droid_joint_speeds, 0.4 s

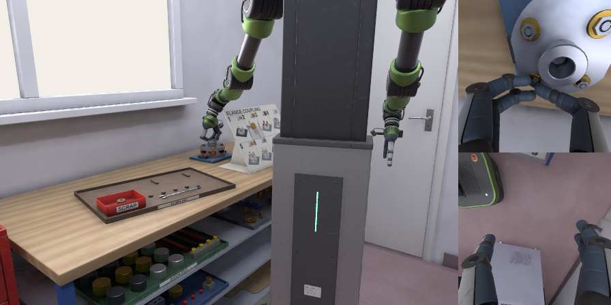R joints 0 39 37 0 -116 0, 600 -221 45, 0 0 -100, 100 0 0, 126, tips 0 -75 146, 12 74 147, -12 74 147. L joints 36 43 35 -32 -87 -53, 564 635 75, 21 10 -97, -89 43 -15, 0, tips 0 8 129, 12 -14 131, -12 -5 128. Torso joints 816. Base. Camera -1059 -91 436, 91 35 -23, 36 -93 -1

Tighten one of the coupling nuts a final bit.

[0.00, 0.00, -0.01, 0.00, 0.00, 0.00, 0.00, 0.000, 0.000, 0.000, 0.000, 0.000, 0.000, 0.000, 0.000, 0.000, 0.00, -0.05, 0.08, -0.09, 0.22, -0.54, 1.00, 0.000, -0.006, -0.004, 0.000, 0.007, -0.004, 0.000, 0.003, -0.002, 0.000, 0.000, 0.000, 0.000]
